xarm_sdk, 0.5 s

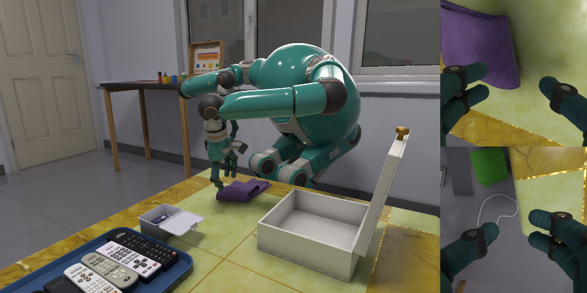R 416 16 127, 0 0 -100, 94 33 0, 27, tips 0 -22 145, 12 22 146, -12 21 146. L 581 285 88, -24 -17 -95, 79 53 -30, 46, tips 0 32 145, 12 -31 146, -12 -31 146. Base. Camera 965 977 413, -45 -85 -27, -88 48 -3
right.set_servo_cartesian([415.9, 16.5, 127.2, -179.7, -0.1, 109.3])
right.set_gripper_position(179)
right.move_thumb(0.0, -22.3, 145.4)
right.move_index(11.5, 21.6, 146.3)
right.move_middle(-11.5, 21.3, 146.3)
left.set_servo_cartesian([581.5, 285.4, 88.3, -162.7, 0.7, 123.9])
left.set_gripper_position(312)
left.move_thumb(0.0, 32.4, 145.5)
left.move_index(11.5, -31.3, 146.4)
left.move_middle(-11.5, -30.7, 146.4)
base.move(0.0, 0.0, 0.0)

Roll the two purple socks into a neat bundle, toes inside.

right.set_servo_cartesian([416.0, 16.4, 127.1, -179.7, -0.1, 109.3])
right.set_gripper_position(180)
right.move_thumb(0.0, -22.5, 145.2)
right.move_index(11.5, 21.5, 146.2)
right.move_middle(-11.5, 22.0, 146.3)
left.set_servo_cartesian([565.2, 272.0, 60.1, -163.0, 0.6, 123.9])
left.set_gripper_position(313)
left.move_thumb(0.0, 32.5, 145.4)
left.move_index(11.5, -31.1, 146.3)
left.move_middle(-11.5, -30.5, 146.4)
base.move(0.0, 0.1, 0.0)
